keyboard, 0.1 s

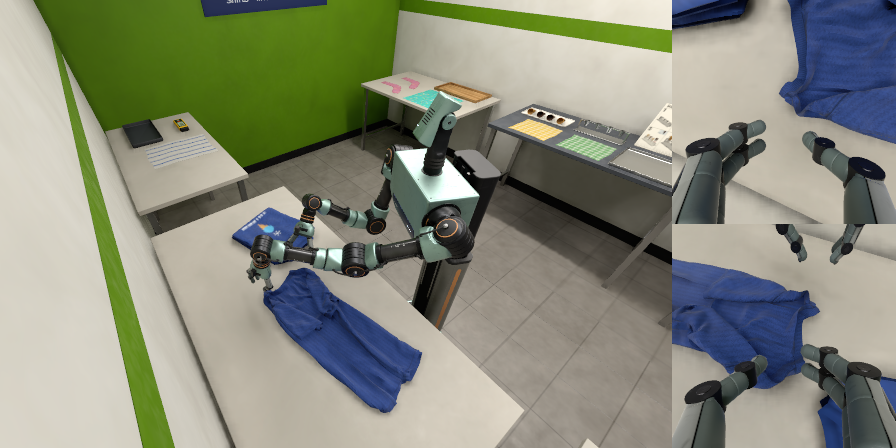R -168 973 892, -26 77 -58, -93 -3 37, 36, tips 0 -27 146, 12 26 146, -12 26 146. L -301 970 741, -22 97 12, 74 24 -63, 39, tips 0 29 146, 12 -28 147, -12 -28 147. Base. Camera 1895, 0 67 75, 100 0 0

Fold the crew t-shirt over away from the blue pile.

R> f8 L> f9
